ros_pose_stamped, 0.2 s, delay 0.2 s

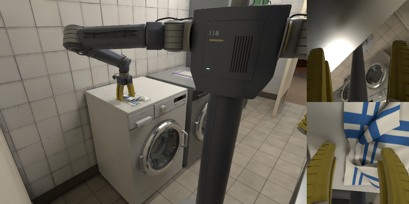R -62 -631 870, 0 0 -100, -98 20 0, 80. L 465 249 1171, 0 0 -100, 56 -83 0, 110. Camera 789 111 1319, -78 -48 -40, -52 85 -1
right_pose: {position: {x: -0.0618, y: -0.6305, z: 0.8697}, orientation: {x: -0.631, y: 0.776, z: 0.000, w: 0.003}}
right_gripper: {position: 0.0803}
left_pose: {position: {x: 0.4652, y: 0.2492, z: 1.1714}, orientation: {x: 0.956, y: 0.294, z: 0.000, w: 0.000}}
left_gripper: {position: 0.1101}

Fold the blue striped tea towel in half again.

right_pose: {position: {x: -0.0678, y: -0.6292, z: 0.9045}, orientation: {x: -0.673, y: 0.740, z: 0.001, w: 0.000}}
right_gripper: {position: 0.0796}
left_pose: {position: {x: 0.4652, y: 0.2493, z: 1.1714}, orientation: {x: 0.956, y: 0.294, z: 0.000, w: 0.000}}
